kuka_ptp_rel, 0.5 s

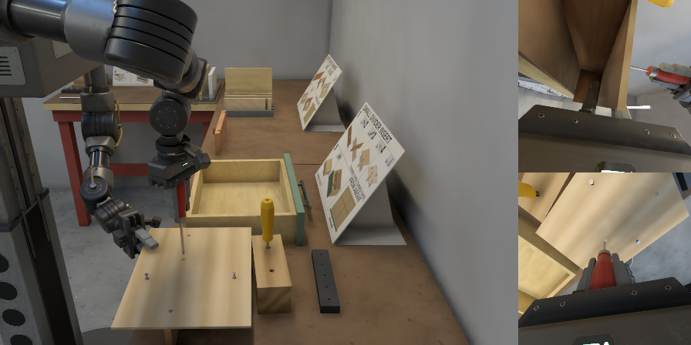R joints 86 29 -116 125 -68 -18 31, 380 -205 1016, 0 0 -100, -47 -88 0, 27. L joints 0 -2 -79 62 35 23 -76, 304 -172 887, 68 -73 0, 0 0 100, 22. Torso joints 940. Base. Camera 560 -995 1469, -1 91 -42, 100 2 0

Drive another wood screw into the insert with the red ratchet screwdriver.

R: PTP_REL {A1 -0.42, A2 1.28, A3 -2.31, A4 -1.07, A5 2.88, A6 -1.07, A7 -34.19}
R: GRIP(0.0)
L: PTP_REL {A1 0.03, A2 0.04, A3 0.00, A4 0.11, A5 -0.03, A6 -0.10, A7 0.00}
